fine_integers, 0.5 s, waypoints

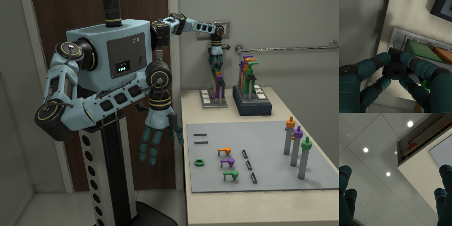R 470 -231 247, 0 0 -100, 0 100 0, 112, tips 19 -66 131, 19 66 131, -19 66 131, -19 -66 131. L 40 778 159, 0 0 -100, 81 -58 0, 11, tips 18 13 131, 19 -14 131, -19 -14 131, -19 13 131. Base. Camera 983 -803 720, -58 69 -43, 78 63 -4
47041,-23076,24717,-3,-31397,15,11170,1857,-6586,13115,1857,6571,13121,-1857,6571,13121,-1857,-6571,13121,4037,77758,15894,27929,14316,-2,1069,1833,1293,13126,1857,-1396,13072,-1857,-1410,13072,-1857,1336,13127,0,0,0

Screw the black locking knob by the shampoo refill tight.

47041,-23068,24723,2,-31403,8,11170,1857,-6583,13116,1857,6567,13122,-1857,6567,13122,-1857,-6567,13122,3998,77746,15828,27928,14316,-3,0,1848,592,13094,1857,-854,13037,-1857,-912,13061,-1857,1057,13014,-2,-4,4
